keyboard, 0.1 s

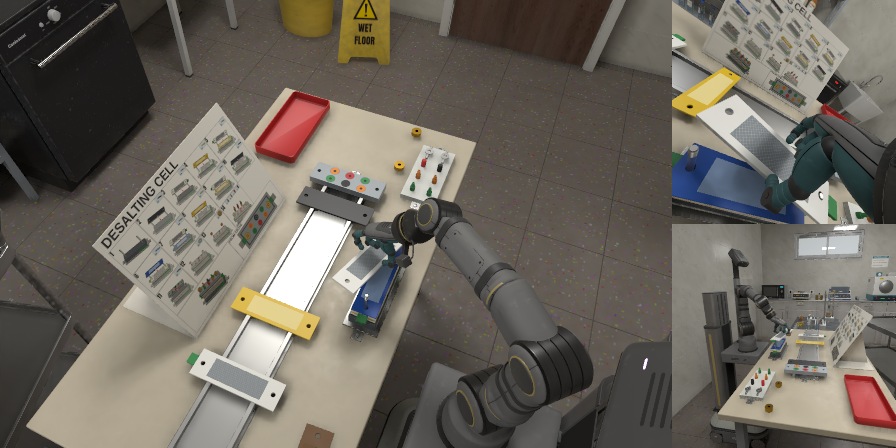R 73 918 594, -10 99 -12, -76 0 65, 32, tips 13 9 93, 14 70 93, 5 38 53. Base. Camera 1033, 0 80 60, 100 0 0

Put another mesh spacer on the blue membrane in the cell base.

> d1 s1 q1 x15
